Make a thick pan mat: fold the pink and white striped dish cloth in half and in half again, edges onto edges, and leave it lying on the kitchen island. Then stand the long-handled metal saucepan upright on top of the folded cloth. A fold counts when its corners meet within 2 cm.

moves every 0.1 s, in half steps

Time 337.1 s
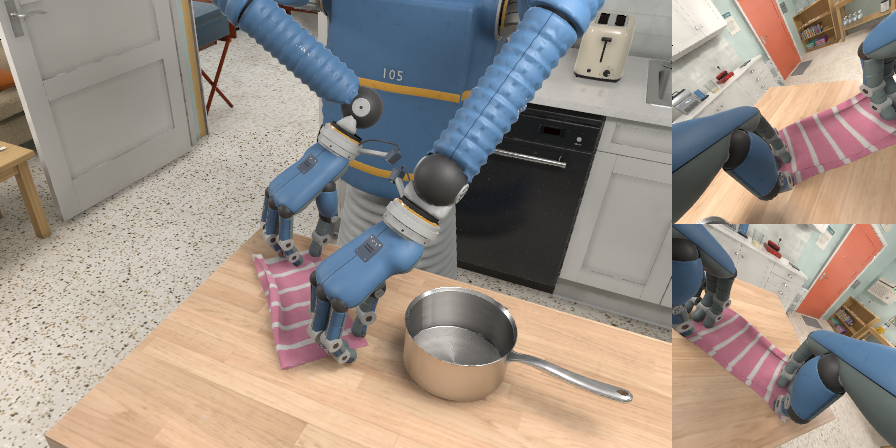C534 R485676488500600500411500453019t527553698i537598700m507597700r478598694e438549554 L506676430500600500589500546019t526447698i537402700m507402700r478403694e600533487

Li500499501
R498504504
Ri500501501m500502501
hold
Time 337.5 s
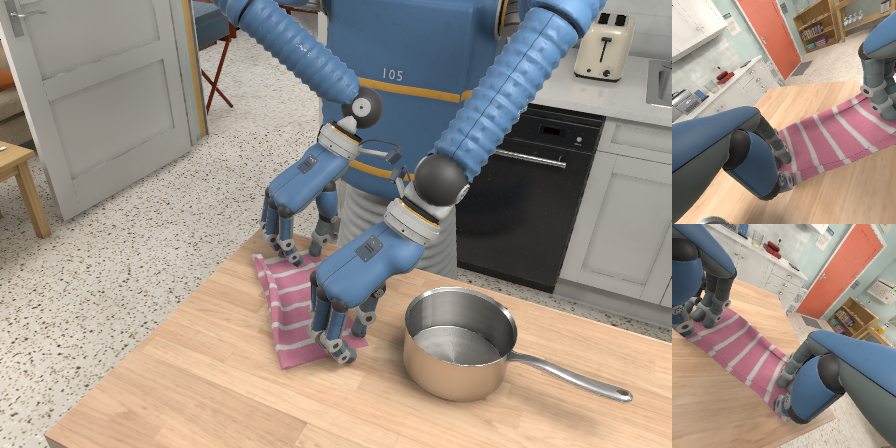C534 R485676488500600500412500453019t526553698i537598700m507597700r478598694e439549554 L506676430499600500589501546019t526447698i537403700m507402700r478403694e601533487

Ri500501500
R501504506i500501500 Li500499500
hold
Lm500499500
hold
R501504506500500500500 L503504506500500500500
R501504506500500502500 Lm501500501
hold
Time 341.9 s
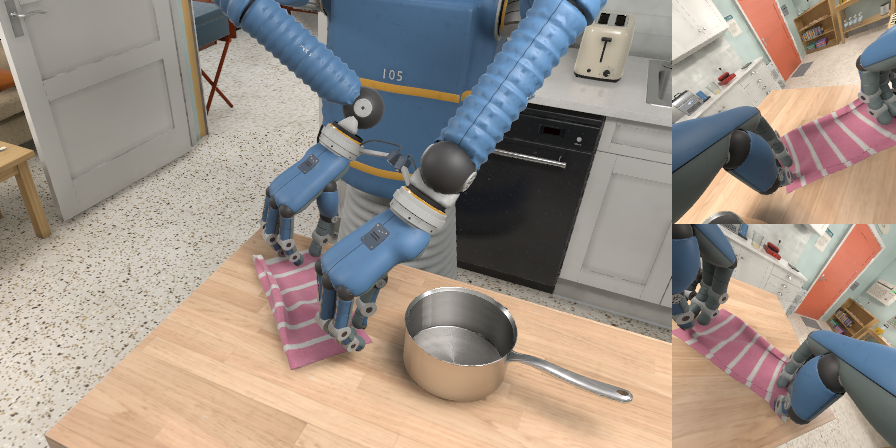C534 R485676488499600500412499453022t526552698i537599699m507600699r478600694e439549554 L508671431499600500589501546007t526441698i537409700m507409700r478408694e603529488

R498482504t500476500i500521500m501520500r500514500 L492474501t500523500i500478500m500485499r500483500
R498470504t501482500i500512500m500515500 L484468498t500526500i500475500m500483500r500479500
R492462501t500497500i500500501m500502500 L473466495500502500500i500483500m500481501
R483464496500502498500t500506500i500495500m500495500 L465470492500504498500m500484501r500485500
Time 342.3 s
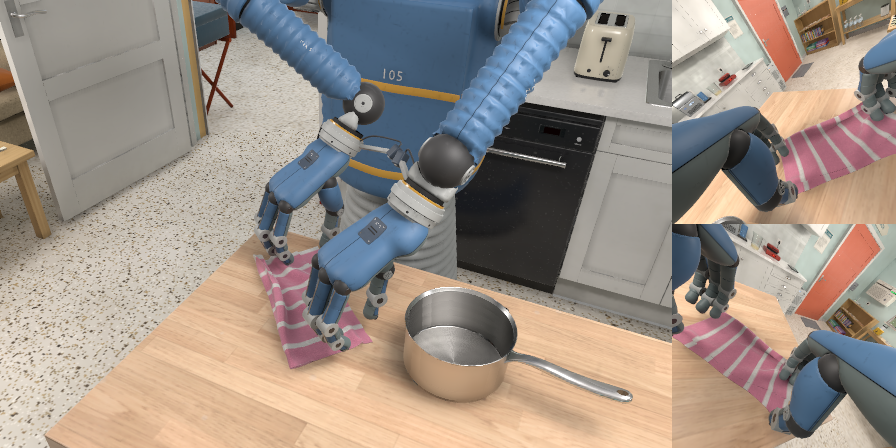C534 R485674488499600499412499453065t527528698i537618699m507620699r478613694e439546555 L506668430499600500589501546056t526467698i537383700m507389699r478388693e603527489

R475470491502504498500t500508500i500495500m500493500e481498510 L459476490i500497500
R468476487502506498500t500506500e477504510 L454478487500504498500
R467476487502508498500 L455480489500504498500
R467478487500508498500 L457480488500504500500
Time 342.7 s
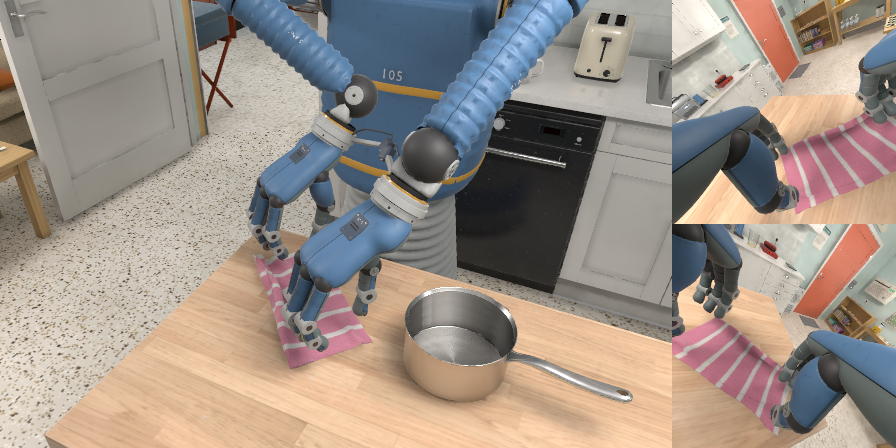C534 R481669486500600500410500456051t527536698i537613699m507613699r478614694e436544557 L499665428501600501590499544070t526473698i537377700m507377700r478377693e598528489

R467480487500506498500 L459478490498504500500
R466484485500504498500 L457478488498504500500
R467490487500504500500 L461478490498504500500
R473496489 L467484491
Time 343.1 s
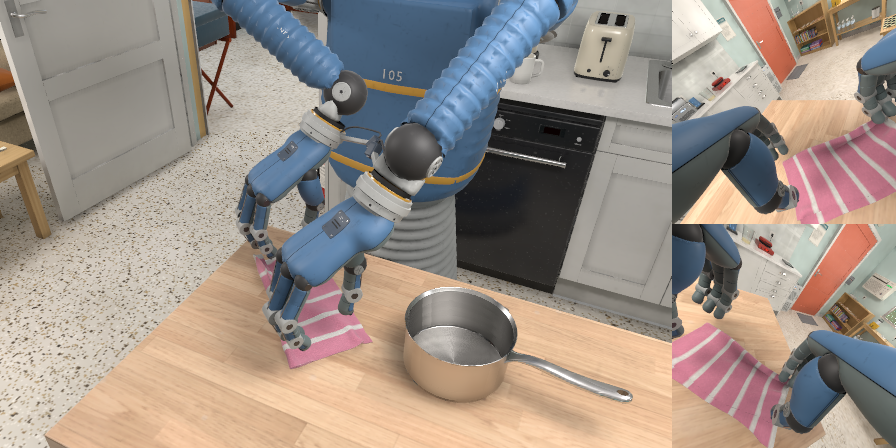C534 R476667483501600501409501459050t527537698i537613699m507613699r478614694e433543559 L493662426501600501591499542070t526473698i537377700m507377700r478377693e594530489

R481500494 L476488497
hold
hold
hold
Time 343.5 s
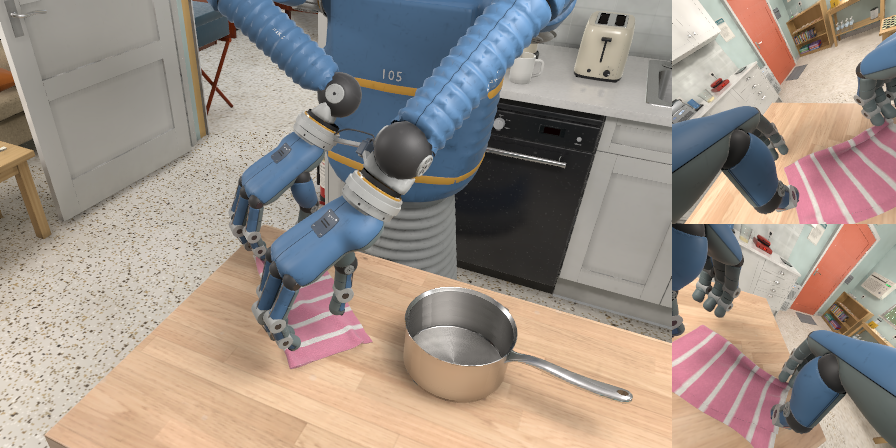C534 R473667482501600501409501459050t527537698i537613699m507613699r478614694e433544559 L490661425501600500591499541070t526473698i537377700m507377700r478377693e592531489

hold
hold
R498502504
R497516510
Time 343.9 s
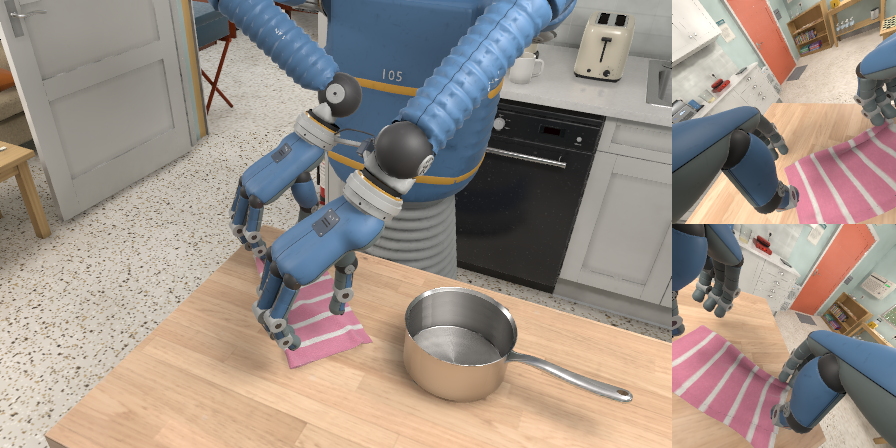C534 R473667482501600500409501459050t527537698i537613699m507613699r478614694e433543559 L490661425501600500591499541070t526473698i537377700m507377700r478377693e592531489

R495532515
R496546517
R495550513
R497540508
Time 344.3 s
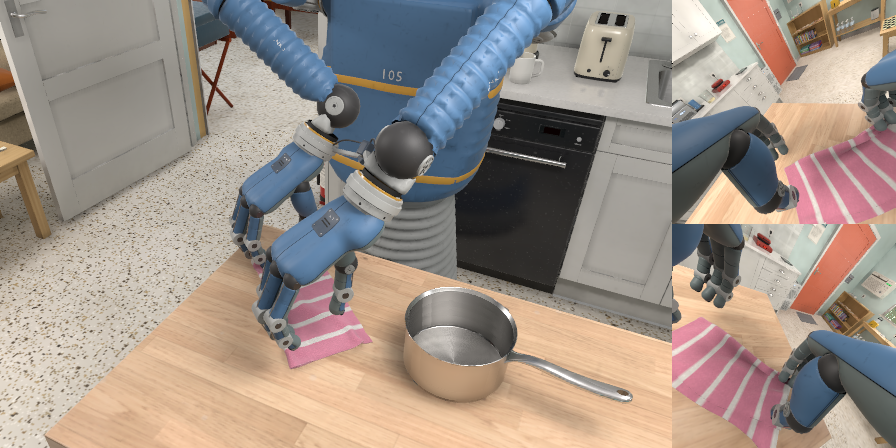C534 R473675484501600500409501459050t527537698i537613699m507613699r478614694e433546558 L490661425501600500591499541070t526473698i537377700m507377700r478377693e592531489

R497526506
R498514504
R501510506500500498500r500497500
R501506506t500504499i500499500r500495500
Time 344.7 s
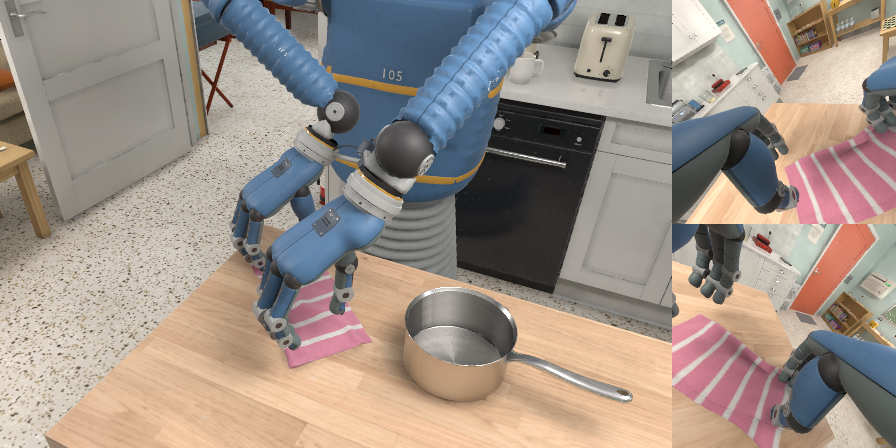C534 R472676484500600500409500459049t527537698i537612699m507612699r478612694e434548557 L490661425501600500591499541070t526473698i537377700m507377700r478377693e592531489

R500504504t500509499i500496500m500499500
Rt500510499i500495500m500498500
R500502504t500506499m500498500r500498500
R503502506t500501500m500498500r500497500
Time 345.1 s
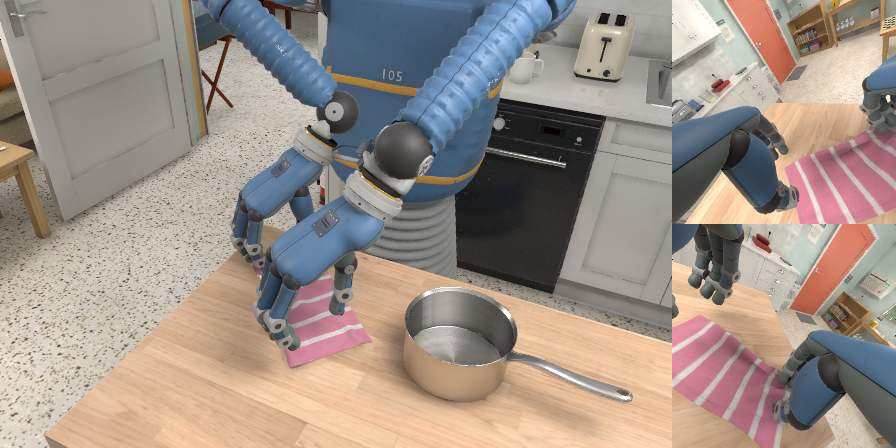C534 R472676484500600500409500459037t527546696i537608699m507610698r478608694e433547557 L490661425501600500591499541070t526473698i537377700m507377700r478377693e592531489

Rt500498501r500496500
Rt499490502i500506501m500504502r500506500
Ri500507501
Ri500507501m499505501
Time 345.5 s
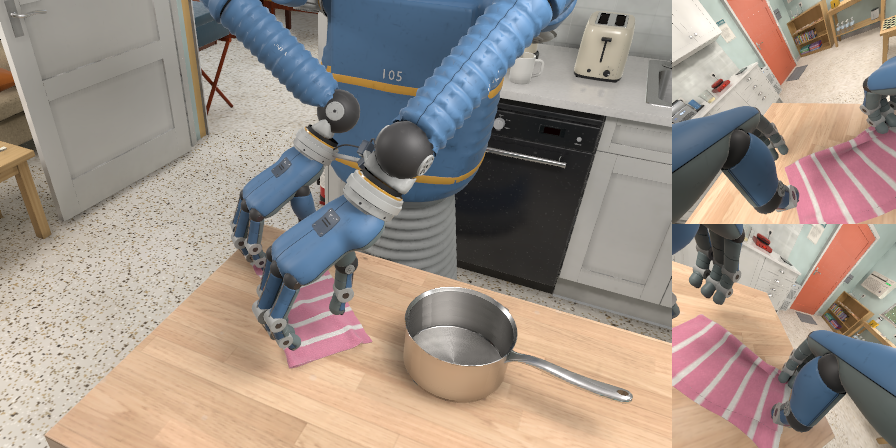C534 R473676484501600500409500459046t526539698i537610699m507611699r478612694e433547557 L490661425501600500591499541070t526473698i537377700m507377700r478377693e592531489

Rt500498500i500506501
hold
Ri500505501m500503501
R498498504 L504498504
R498486504 L515500505500502500500
R494472503i501503500 L527502505
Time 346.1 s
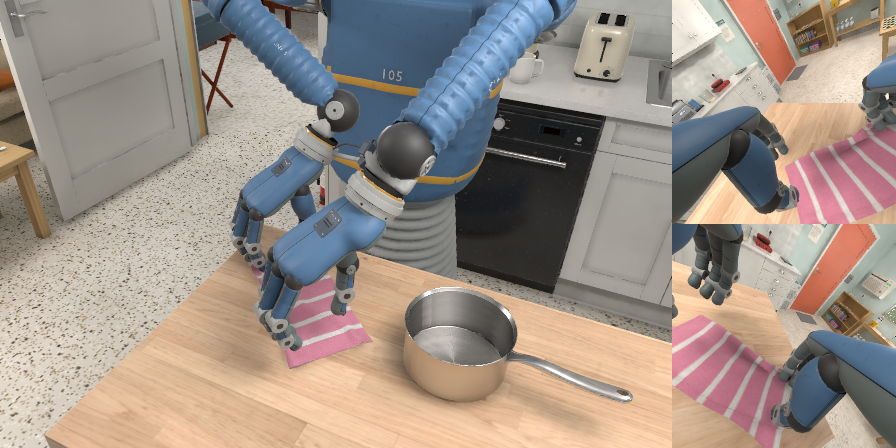C534 R473676484501600500409501459053t526537698i537616700m507615700r478613694e434547557 L491661425501600500591499541070t526473698i537377700m507377700r478377693e593531489

R486460497i501501500 L539504506
R471456493i500497500m500498500 L547504507
R456464486e472498517 L551506509
R450476485i500497499m500498499 L547506509
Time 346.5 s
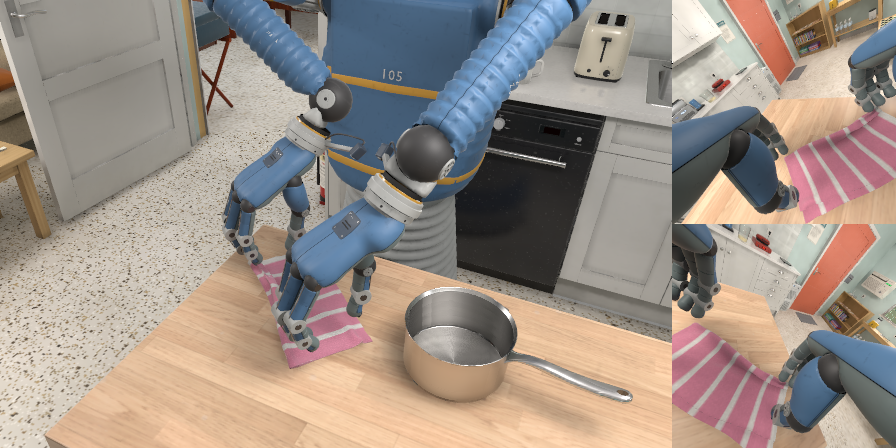C534 R468670483501600500409501459051t526537698i537614700m507614700r478613694e431543560 L498662426500600500591500541070t526473698i537377700m507377700r478377693e599530488

R454486487 L539504506
R465492492 L526502503
hold
hold
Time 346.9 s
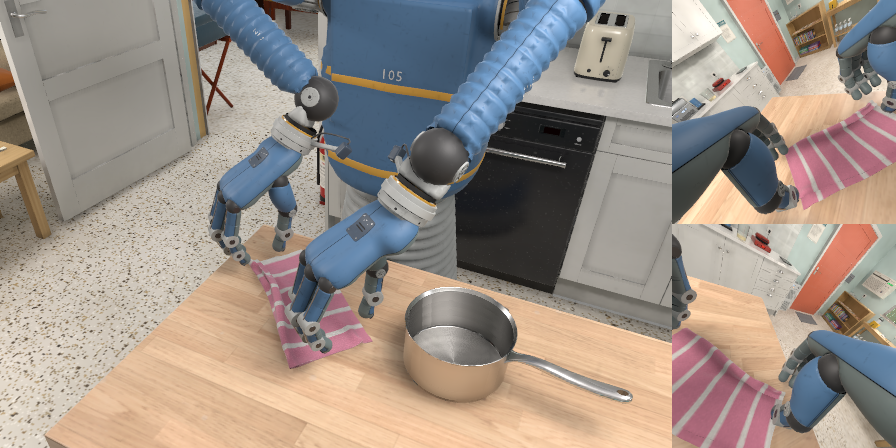C534 R463669481502600501409502459050t526537698i537613699m507613699r478613694e427543562 L502663426500600500591500541070t526473698i537377700m507377700r478377693e603530488

hold
hold
hold
R508500501500498500500t500495500i500505500m500505500r500505500
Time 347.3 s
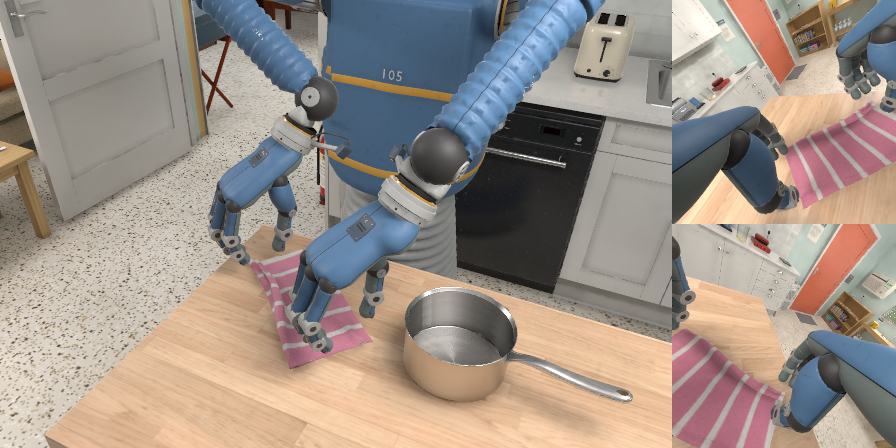C534 R463669481501600500409501459051t526537698i537613699m507613699r478613694e427543562 L503663426501600500591499541070t526473698i537377700m507377700r478377693e603530488

R520502502
R534504502500496500500r500504500
R544506501498496502500 L500496504
R542514502498496502500
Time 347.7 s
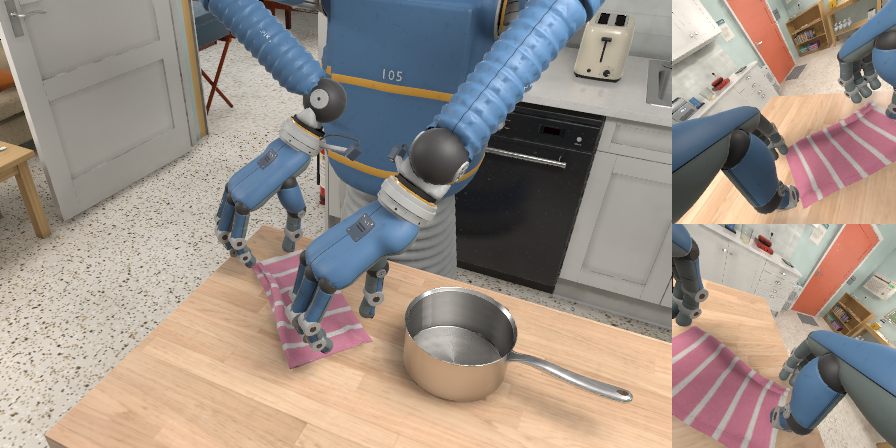C534 R468670480501600500409501457060t526532698i537618699m507618699r478618694e430543561 L503663426501600500591499541070t526473698i537377700m507377700r478377693e603530488

R537522504498496502500e524530475
R523528504
R513526505
hold
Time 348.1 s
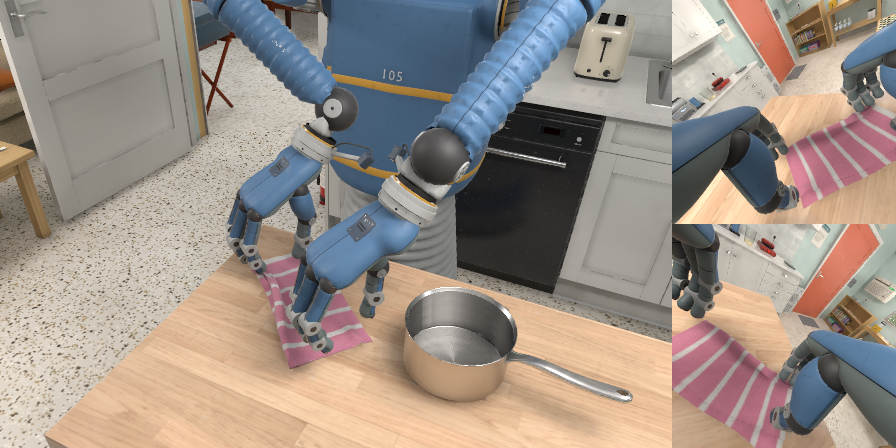C534 R472674480500600500410500456060t526532698i537618699m507618699r478618694e434546558 L503663426501600500591499541070t526473698i537377700m507377700r478377693e603530488

R500506504
hold
hold
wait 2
R498500502
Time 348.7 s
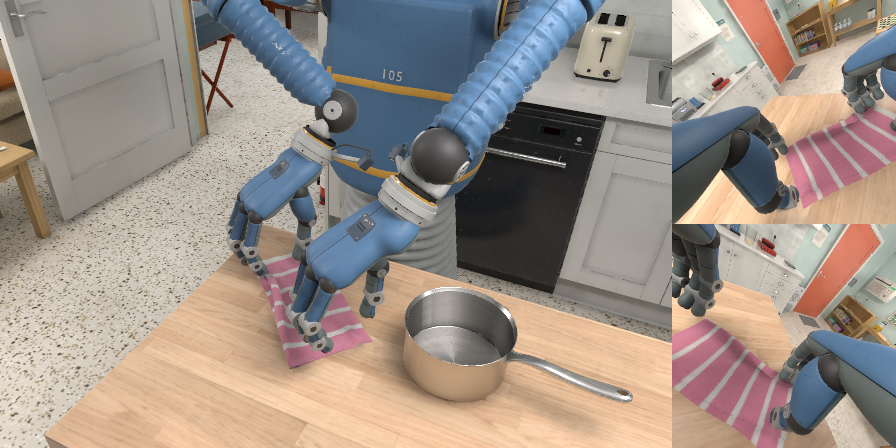C534 R472675480500600500410500456060t526532698i537618699m507618699r478618694e434547557 L503663426501600500591499541070t526473698i537377700m507377700r478377693e603530488

R498502502
R498506502
R500506504
R500506504
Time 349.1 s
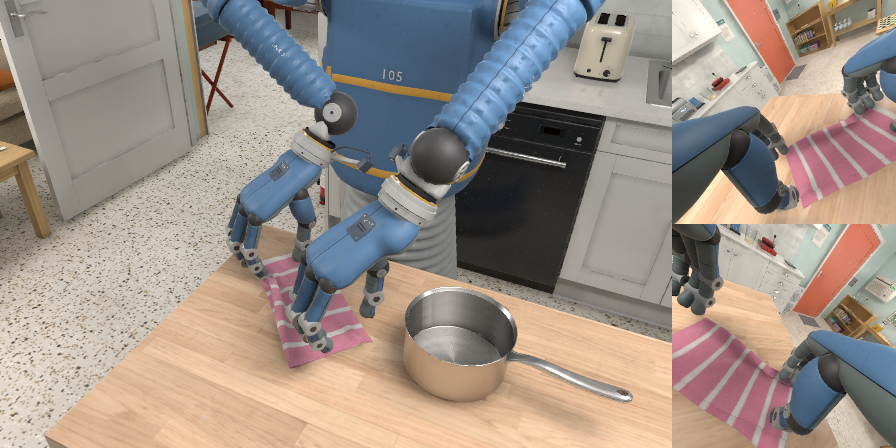C534 R472676480500600500410500456060t526532698i537618699m507618699r478618694e434548557 L503663426501600500591499541070t526473698i537377700m507377700r478377693e603530488

R500506504
R500506504
R500508504
Rt501499500i499500501
hold
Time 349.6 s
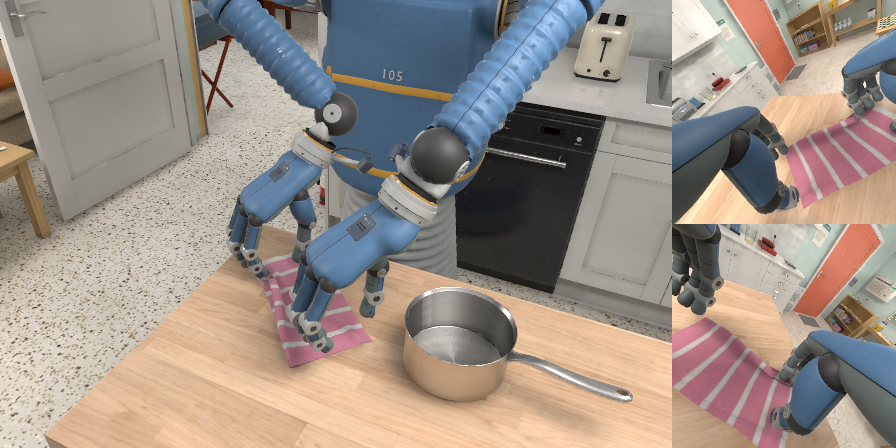C534 R472676480500600500410500456060t526532698i537617699m507618699r478618694e434548557 L503663426501600500591499541070t526473698i537377700m507377700r478377693e603530488

Rm501500501
Ri500501500
hold
R499508506502500498500t502500500
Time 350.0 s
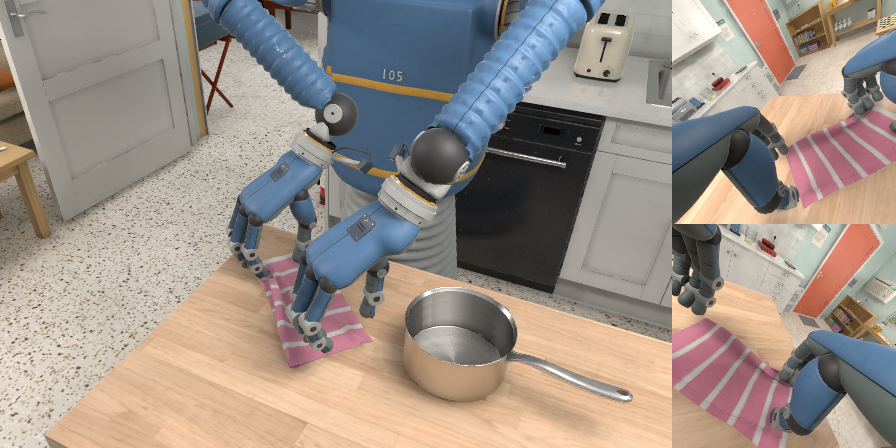C534 R472676480500600499410500456060t526532698i537617700m508617700r478618694e434548557 L503663426501600500591499541070t526473698i537377700m507377700r478377693e603530488

hold
Ri500502500
Rm499501500
hold
R501506506500500500500
Rm500501501
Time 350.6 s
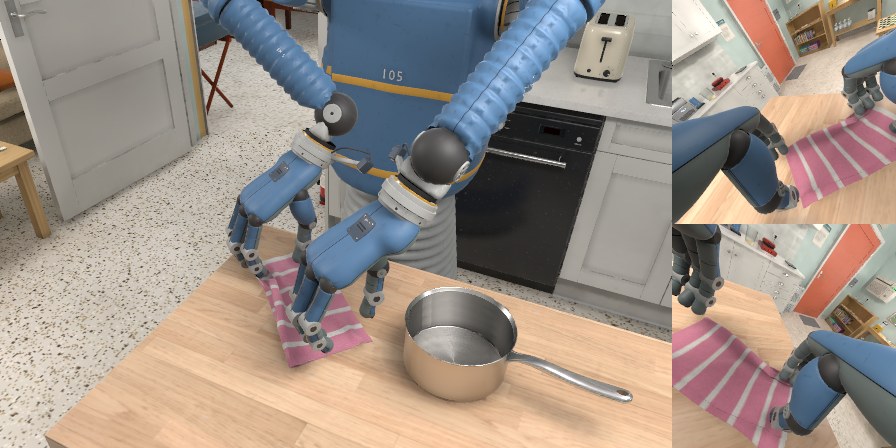C534 R472676480500600500410500456060t527532698i537618699m507618699r478618694e434548557 L503663426501600500591499541070t526473698i537377700m507377700r478377693e603530488

hold
R500504504t500499501i501501501
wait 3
Rm500501500
Ri500501500
hold
hold
R503504506t500490499i499508499m500509500r500508500
R507504507t500485499i499514499m500515500r500511500
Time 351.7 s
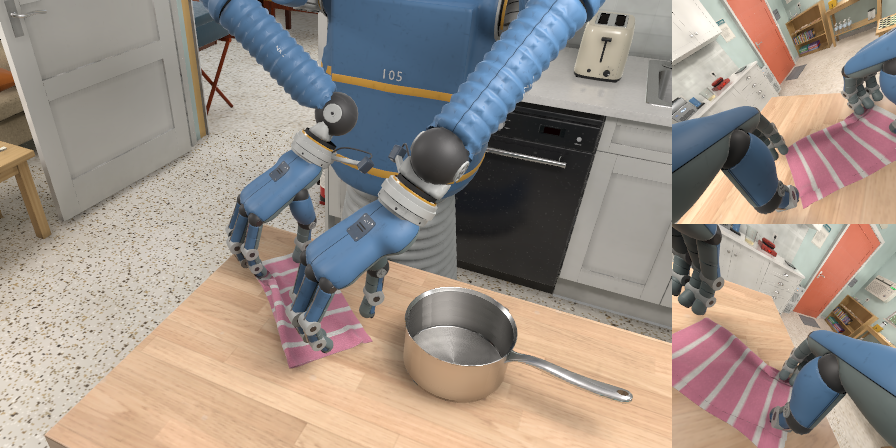C534 R472676480500600500410500456063t527531698i537620700m507620700r478620694e434548557 L503663426501600500591499541070t526473698i537377700m507377700r478377693e603530488

R509504509t500484499i500514499m500515500
R509504511t500488500i500510500m500512500
R507502509
R507504509500500500500t500496500m500505501
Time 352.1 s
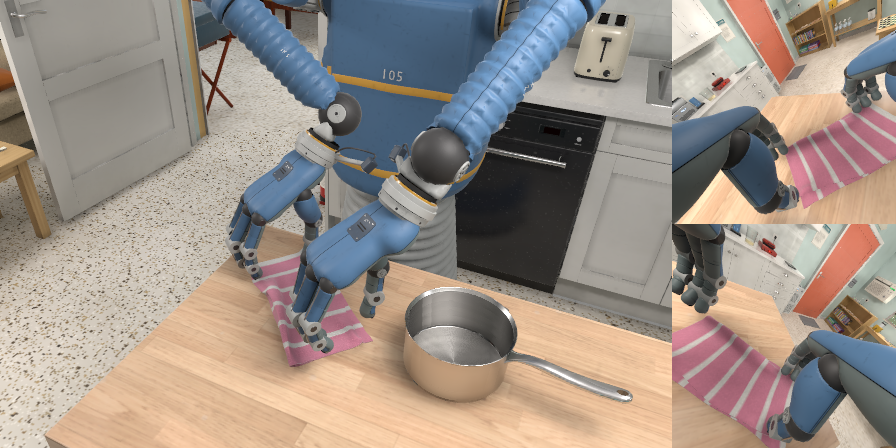C534 R474676481500600500410500456091t526517697i537634699m507633699r478629694e435547556 L503663426501600500591499541070t526473698i537377700m507377700r478377693e603530488

R507504507t500506500i500498500m500501500r500498500
R507504507t501517499i500492500m500496500
Rt501526498i500486500m500492500
Rt502528496i500485499m500491499
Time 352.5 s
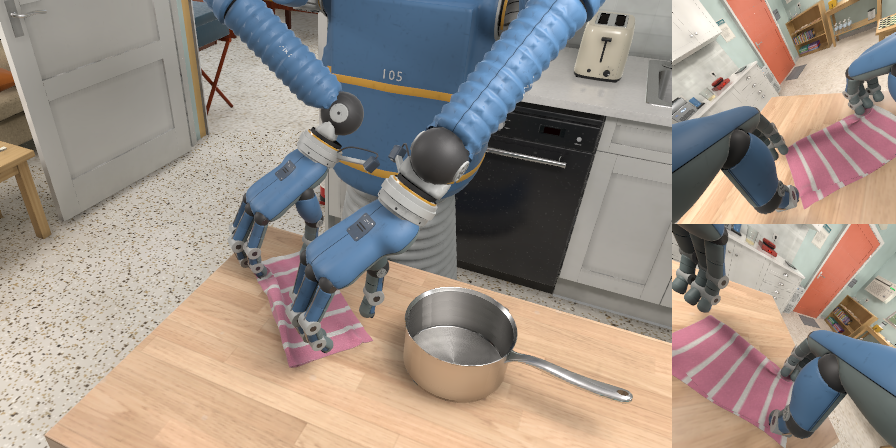C534 R475676481500600500410500456071t527532697i537626699m507630699r478627694e436547556 L503663426501600500591499541070t526473698i537377700m507377700r478377693e603530488

Rt501516498i500489499m500492500r500496500
Rt500503500m500493500r500492500
Rt499495502m500495501r500491500
Rt499494502i500499501m500496501r500492500
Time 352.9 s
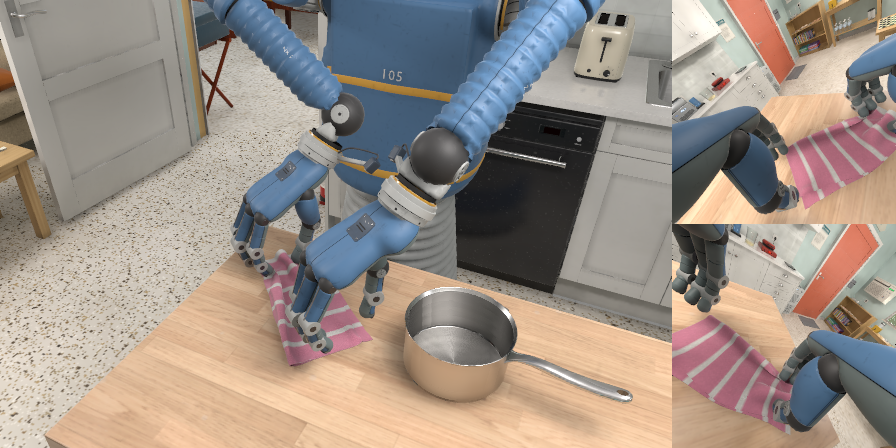C534 R475677481499600499410499456047t528545695i537616698m507621698r478620694e436547556 L503663426501600500591499541070t526473698i537377700m507377700r478377693e603530488

Rt499495502i500500501
R501502506t499495502r500496500
Rm500498500r500497500
hold
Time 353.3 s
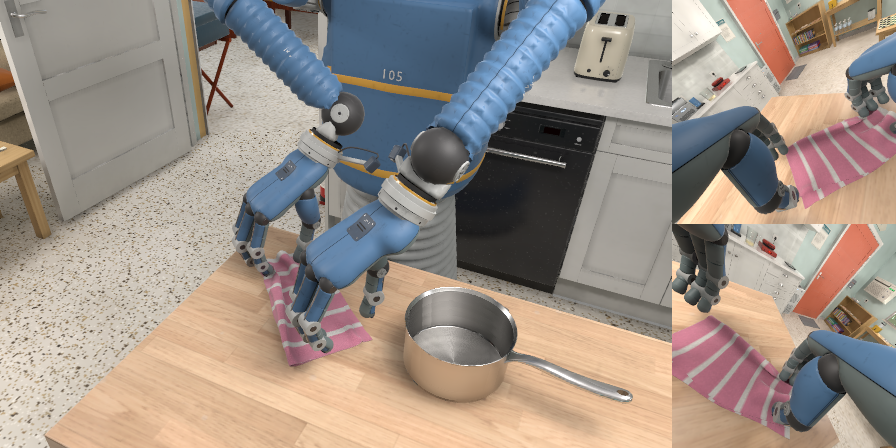C534 R475676481499600499410499456050t527542697i536616699m507618699r478614694e436547556 L503663426501600500591499541070t526473698i537377700m507377700r478377693e603530488

Rr500498500
hold
Rt500497500
R501502506498500502500
R505498508495500511500
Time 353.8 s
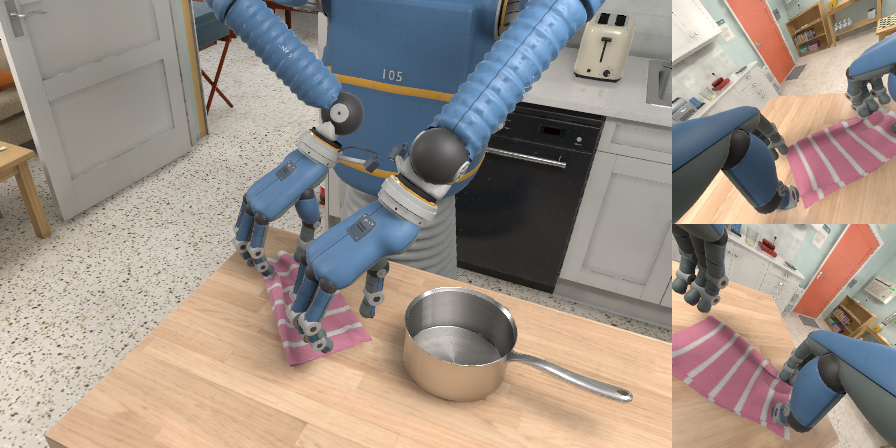C534 R475676482499600499410499456051t527540697i537616699m507617699r478612694e436547556 L503663426501600500591499541070t526473698i537377700m507377700r478377693e603530488

R509496509490500519500t500497501
R511496511487500526500
R515500510487500528500
R515504510
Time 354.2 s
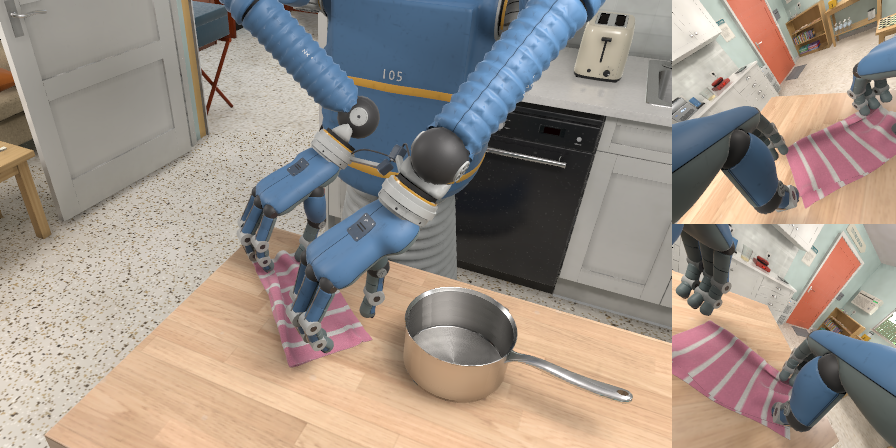C534 R476675482487599493411486457050t527541697i537616699m507617699r478612694e443546553 L503663426501600500591499541070t526473698i537377700m507377700r478377693e603530488

R517508510
R517508512t500492501m500499501r500505500
R520506514t500479501i500508500m500507500r500513500
R522506514t500470501i500512500m500512500r500516500
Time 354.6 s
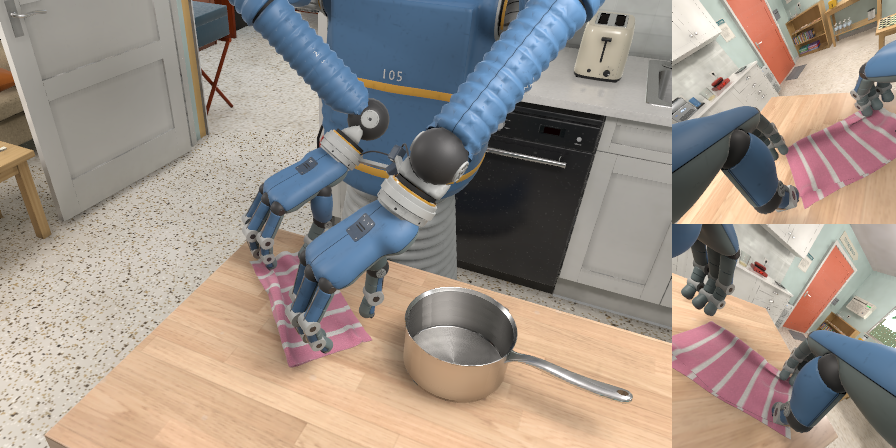C534 R478675483485598492411483457058t526538697i537621699m507621699r478621694e448546551 L502663426501600500591499541070t526473698i537377700m507377700r478377693e603530488

R522506514t500468500
Rt500472500
R509510509t501478500r500502500
R503510508t501483500
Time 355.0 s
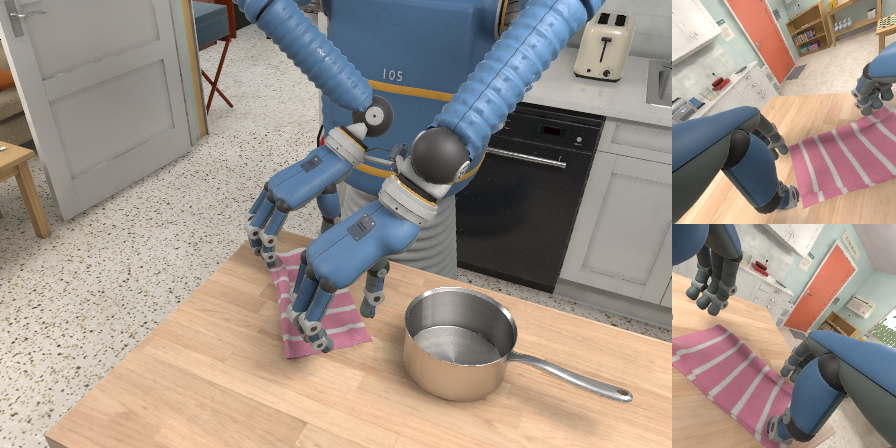C534 R480674484486599492411484457088t526515697i537628699m507629699r478629694e449545551 L503663426501600500591499541070t526473698i537377700m507377700r478377693e603530488

Rt501488500
Rt501492500
Rt501495501
Rt501497501
Rt501498501
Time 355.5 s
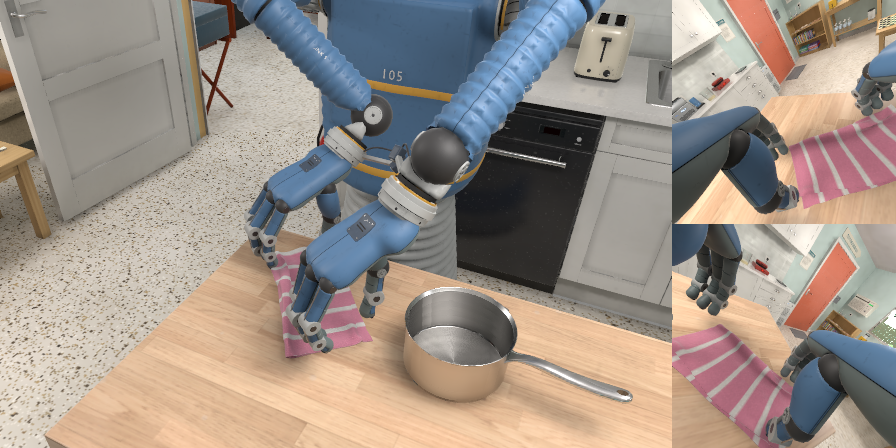C534 R480674484487599493411485457089t526514698i537628699m507629699r478630694e448545551 L503663426501600500591499541070t526473698i537377700m507377700r478377693e603530488

Rt501499501
R501512506t501500501
Rt501498500i500498500m500499500r500498500
R499504506t500509500i500490500m500490500r500490500
R498492504t500512500m500489500r500489500
R496474504498500502500t500513500i500496500m500495500r500495500
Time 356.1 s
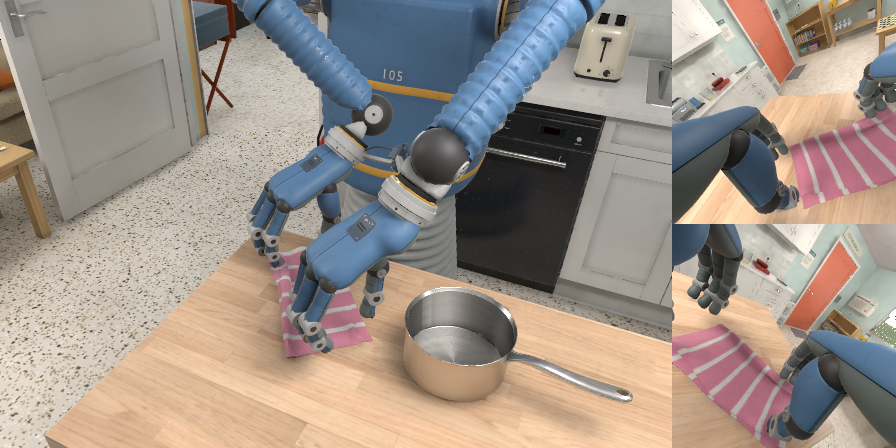C534 R481674484487599493411485457073t526521698i537620699m507620699r478621694e448545551 L503663426501600500591499541070t526473698i537377700m507377700r478377693e603530488

R492452501502500496500t500511500i500498500m500497500r500498500
R488436501507500487500t500503500i500496500r500494500e451472529
R484430502512500479500t500499500i501500500m500499500r500497500
R482438502514500476500t500504499i500499500m500499500r500497500
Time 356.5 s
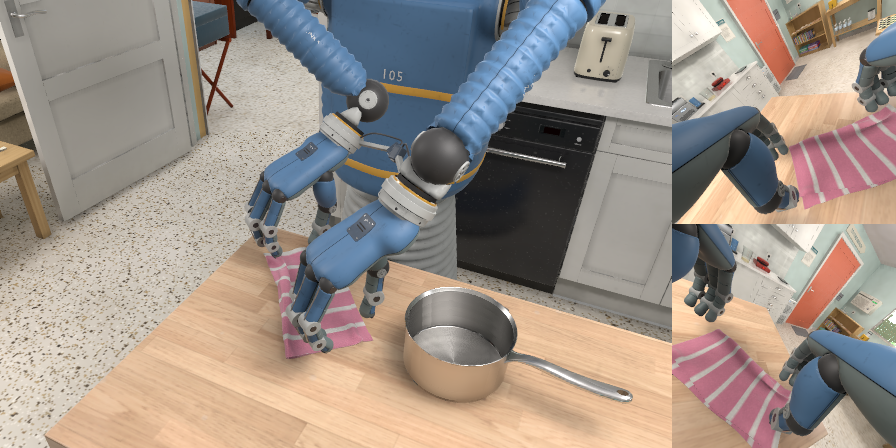C534 R480667484491599495411490456063t526529698i537617699m507618699r478616694e443540555 L503663426501600500591499541070t526473698i537377700m507377700r478377693e603530488

R486450499512500479500t501514498i500494499m500497499r500503500
R492466501507500485500t500501500i500501500m500501500
R496480500503500492500t500497501i500502501m500501501
hold
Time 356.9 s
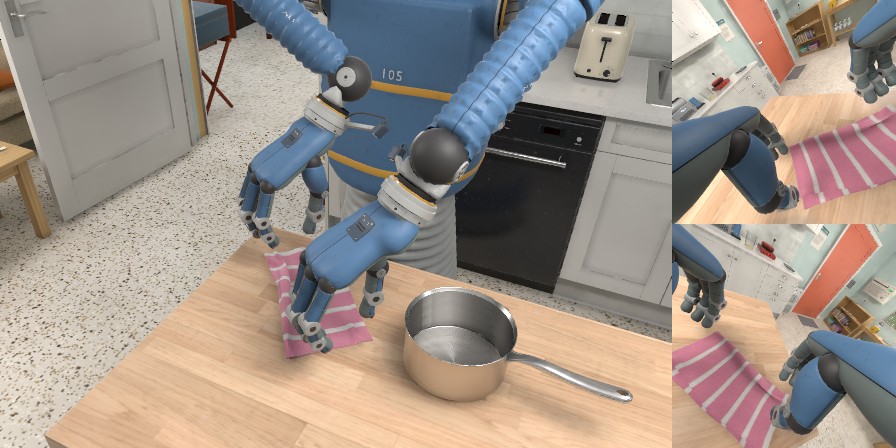C534 R478660484501600501410501456058t527533698i537617700m507618699r478619694e436537560 L503663426501600500591499541070t526473698i537377700m507377700r478377693e603530488

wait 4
R498498504
hold
R498500504
hold
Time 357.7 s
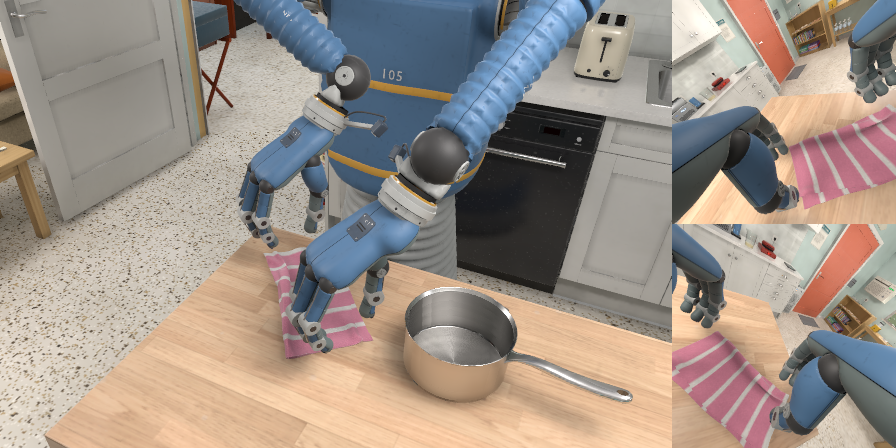C534 R478660484501600501410501456060t527532698i537618700m507618700r478619694e435537561 L503663426501600500591499541070t526473698i537377700m507377700r478377693e603530488

hold
hold
R499502506500502500500i500501500m500501500 L490500505500504500500t500501500i500499500r500499500
R499510512500504500500t500492500i500508500m500508500r500508500 L479504506500508500500t500505500i500496500m500496500r500495500
